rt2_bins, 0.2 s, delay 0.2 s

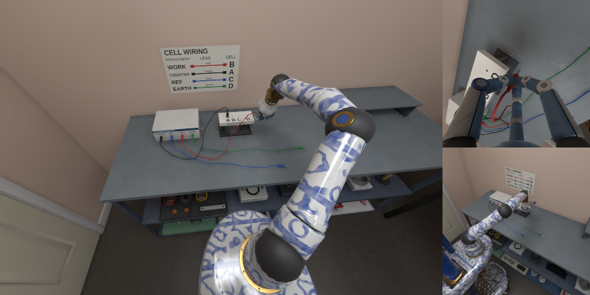R 668 -140 160, 33 3 -94, -94 0 -33, 3, tips 0 -13 146, 2 1 142, -11 7 146. Base. Camera 17 143 726, 64 -7 -77, -11 -99 0

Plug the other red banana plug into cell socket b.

0 143 155 132 163 132 115 255 128 128 128 128 128 128 128 128 128 128 128 128
